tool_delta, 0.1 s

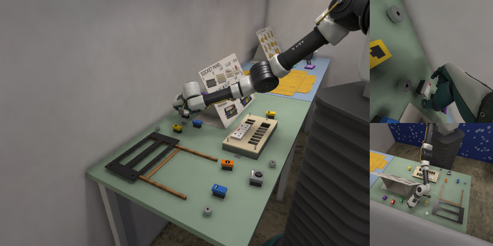R -24 560 1140, 30 82 49, -85 0 52, 41, tips 15 8 124, 15 85 126, 6 44 74, -10 40 66, -21 39 60. Base. Camera 599, -2 48 87, 100 4 0

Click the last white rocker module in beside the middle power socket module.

R503500502500500500499t500500500i500500500m500500500r500500500l500500500 B500500500
